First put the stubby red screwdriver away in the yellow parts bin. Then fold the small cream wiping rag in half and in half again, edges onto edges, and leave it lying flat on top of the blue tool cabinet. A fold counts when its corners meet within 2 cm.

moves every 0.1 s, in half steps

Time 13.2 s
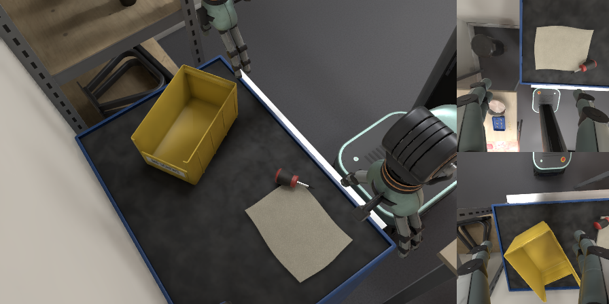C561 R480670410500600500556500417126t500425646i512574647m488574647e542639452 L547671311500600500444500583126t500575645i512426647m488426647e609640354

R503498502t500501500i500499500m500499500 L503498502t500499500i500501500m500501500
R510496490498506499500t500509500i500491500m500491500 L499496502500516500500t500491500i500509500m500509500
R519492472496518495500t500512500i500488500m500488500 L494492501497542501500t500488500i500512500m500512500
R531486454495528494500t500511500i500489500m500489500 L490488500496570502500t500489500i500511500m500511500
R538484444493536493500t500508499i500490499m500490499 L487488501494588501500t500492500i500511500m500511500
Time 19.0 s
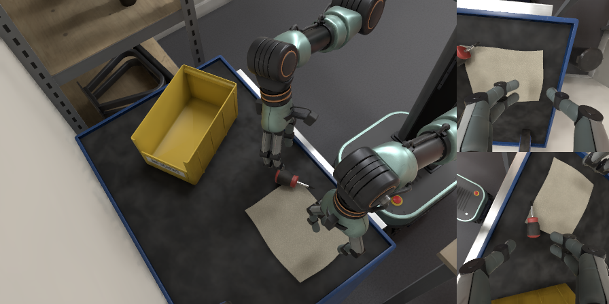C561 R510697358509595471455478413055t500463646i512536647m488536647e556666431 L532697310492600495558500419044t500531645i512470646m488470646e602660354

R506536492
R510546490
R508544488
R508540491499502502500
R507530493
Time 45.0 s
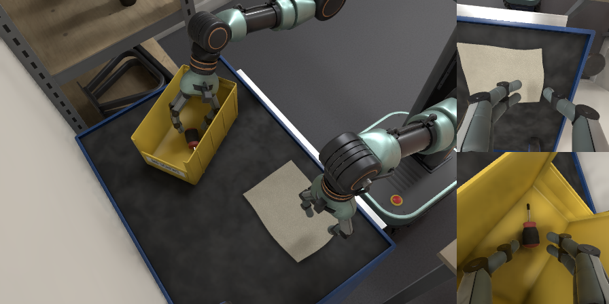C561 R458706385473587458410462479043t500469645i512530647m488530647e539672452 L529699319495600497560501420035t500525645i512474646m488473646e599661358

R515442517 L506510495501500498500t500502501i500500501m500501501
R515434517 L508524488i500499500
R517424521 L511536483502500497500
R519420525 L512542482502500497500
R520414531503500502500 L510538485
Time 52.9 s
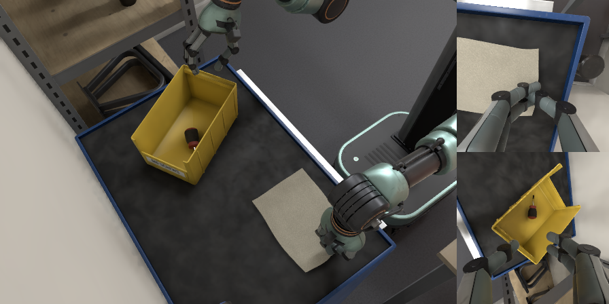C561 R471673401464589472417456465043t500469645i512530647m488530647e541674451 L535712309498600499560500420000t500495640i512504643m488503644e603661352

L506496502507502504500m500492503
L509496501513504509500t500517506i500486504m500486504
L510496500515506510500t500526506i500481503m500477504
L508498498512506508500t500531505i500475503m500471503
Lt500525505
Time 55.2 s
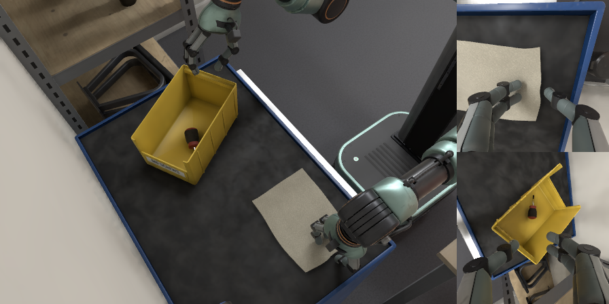C561 R471673401464589472417456465043t500469645i512530647m488530647e541674451 L534716309491599508555512417035t500527645i512474646m488475646e605663350

hold
hold
hold
L505500503
L505502503
L505504503
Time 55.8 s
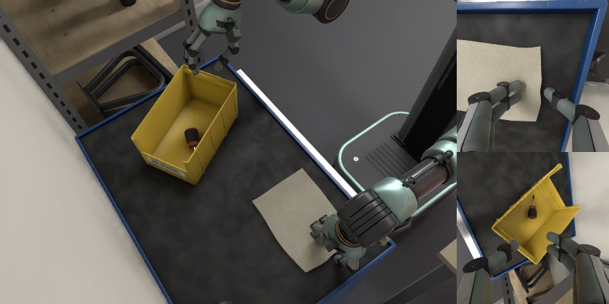C561 R471673401464589472417456465043t500469645i512530647m488530647e541674451 L534716309491599508555512417035t500527645i512474646m488475646e605663350

L505506503
L504506505
L502506504
hold
Lt500501501
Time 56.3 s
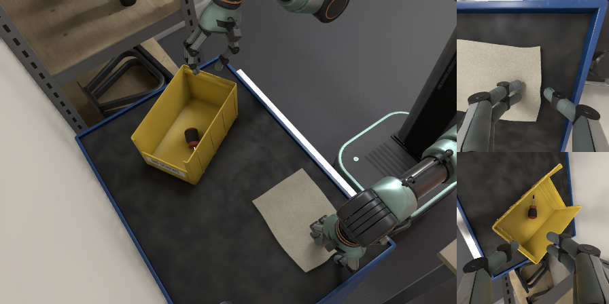C561 R471673401464589471417456465043t500469645i512530647m488530647e541674451 L534716309491599508555512417035t500526645i512474646m488475646e605662350

hold
Lt500496500i500505500m500504500
Lt500496500
Lt500496500m500504500
L504506505t500496500i500505500m500504500
Lt500496500i500505500m500504500
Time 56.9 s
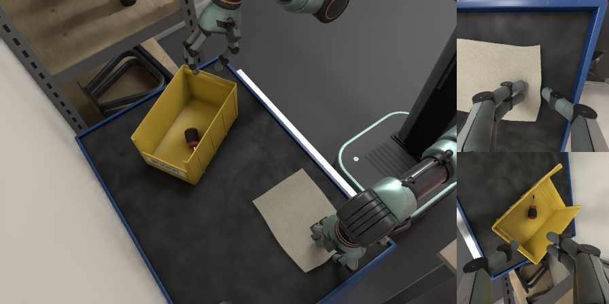C561 R471673401464589472417456465043t500469645i512530647m488530647e541674451 L534716309491599507555511417026t500523645i512480646m488480646e605662350

Lt500496500m500504500
Lt500496500i500505500m500504500
L505506506t500496500i500505500m500504500
Li500505500m500504500
Lt500496501i500505500m500504501
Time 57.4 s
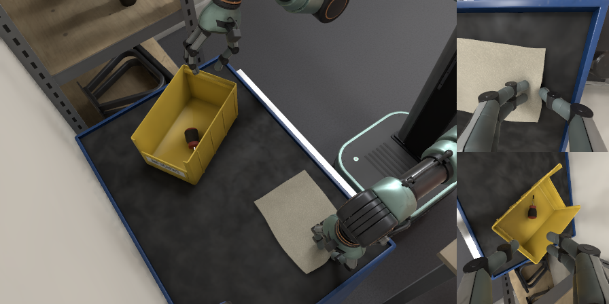C561 R471673401464589472417456466043t500469645i512530647m488530647e541674451 L534716309490599508555512417015t500518645i512486647m488485646e605663350

L504508505i500505500m500504501
Lt500496500i500505500m500505500
L504508505t500495500i500506500m500506500
R500500500 Lt500495500i500506500m500506500
Lt500495500i500506500m500506500
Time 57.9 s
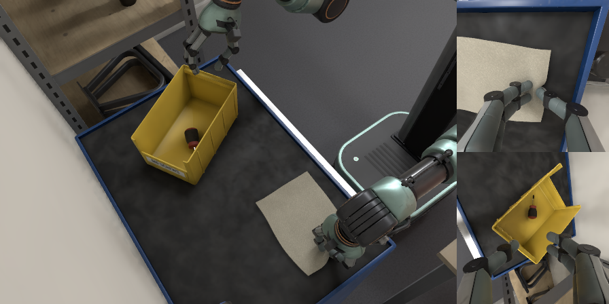C561 R471673401464589471417456465043t500469645i512530647m488530647e541674451 L533716309490599508555512417004t500513646i512492647m488491647e605662350

Lt500494500i500506500m500507500
L508508503t500494499i500504499m500507499
Lt500493497i500506497m500507497
Lt500480490i500516492m500517491
Lt500469482i500525487m500525486
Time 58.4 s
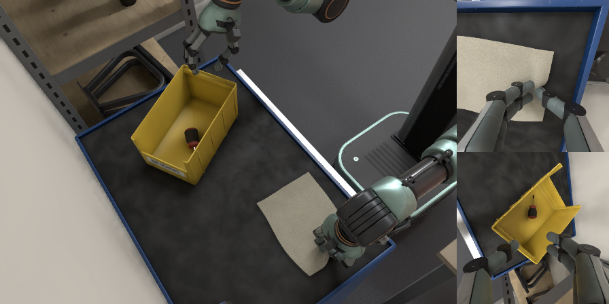C561 R471673401464589471417456466043t500469645i512530647m488530647e541674451 L533716309490599508555512417001t500512646i512494647m488494648e605663350

Lt500466479i500527485m500528484
Lt500467479
hold
L503496502
L500484510498500496500
L496472519493500496500
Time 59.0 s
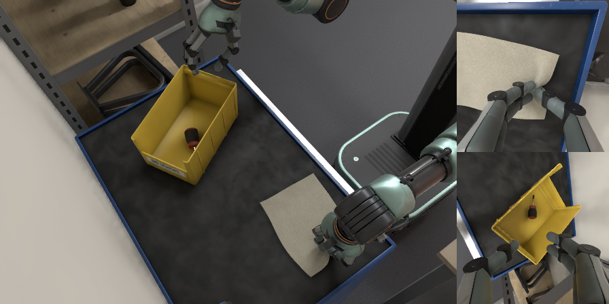C561 R471673401464589472417456465043t500469645i512530647m488530647e541674451 L533714310492599507555510417000t500512646i512496646m488493648e604661350

L491458528490502493500
L486450534490502493500
L481452543492502494500
L479460549493502496500
L477470552
